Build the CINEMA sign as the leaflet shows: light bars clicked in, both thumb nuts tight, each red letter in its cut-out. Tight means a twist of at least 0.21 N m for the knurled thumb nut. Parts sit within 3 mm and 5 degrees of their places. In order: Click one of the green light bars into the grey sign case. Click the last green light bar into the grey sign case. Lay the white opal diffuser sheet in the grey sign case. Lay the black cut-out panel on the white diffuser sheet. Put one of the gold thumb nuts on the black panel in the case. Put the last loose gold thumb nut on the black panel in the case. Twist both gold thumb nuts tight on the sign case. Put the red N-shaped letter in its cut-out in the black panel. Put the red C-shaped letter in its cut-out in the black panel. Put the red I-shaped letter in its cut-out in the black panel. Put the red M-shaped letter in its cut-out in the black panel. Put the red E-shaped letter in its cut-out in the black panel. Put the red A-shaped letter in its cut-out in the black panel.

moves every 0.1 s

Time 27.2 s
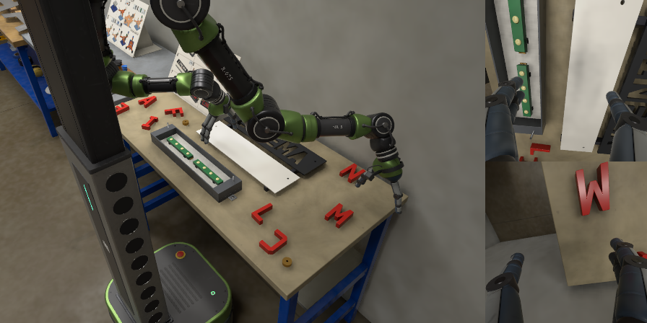C540 R607711465500600500442500581126t500425646i512574647m488574647e513638465 L483707545498600499577502564126t500573646i512428646m488428646e384650543

L558531495m500499500
L545540497501500498500
L527539498
L512532499
L502519500
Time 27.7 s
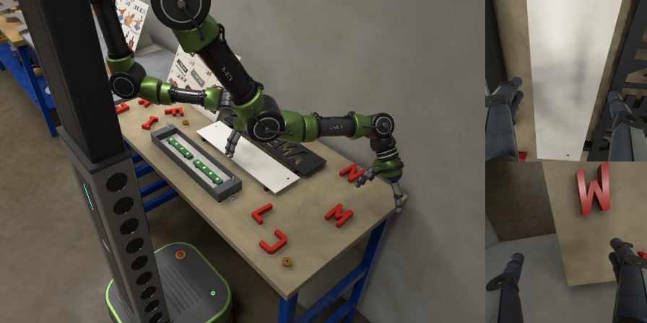C540 R607711465500600500442500581126t500425646i512574647m488574647e513638465 L502722543499600500577501564126t500574646i512427646m488427646e404650541

hold
hold
hold
hold
L498500500
L497502499
